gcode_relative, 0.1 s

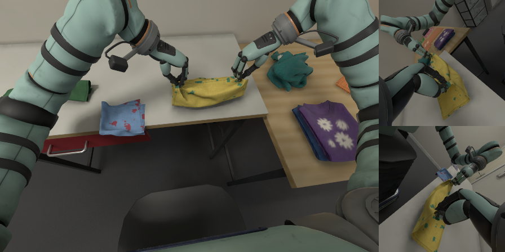R 468 -211 955, 0 3 -100, 0 100 3, 0, tips 13 39 102, 19 46 105, 6 45 105. L 466 -22 952, 0 -2 -100, 0 100 -2, 0, tips 14 -41 102, 18 -48 106, 2 -39 102. Base. Head -8 50. Camera 192 -12 1244, 43 -9 -90, -13 -99 3

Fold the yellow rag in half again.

T1 G91 G1 X3.7 Y-0.2 Z-5.2
T2 G91 G1 X3.6 Y-1.3 Z-5.1
